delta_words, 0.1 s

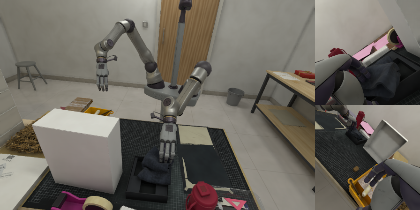R -309 450 967, 1 100 0, 17 0 -99, 60, tips 16 13 137, 26 89 138, 5 90 138, -15 90 133. L 68 572 518, -3 94 -34, 5 34 94, 56, tips 16 -15 137, 26 -87 138, 5 -88 138, -15 -88 134. Camera 654, 4 50 86, 100 -7 0

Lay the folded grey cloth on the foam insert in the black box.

R right 0t500499500i500501500m500500500r500500500 L up 1 near 2 tipaway 2 close 2t500498500i500502500m500502500r500502500
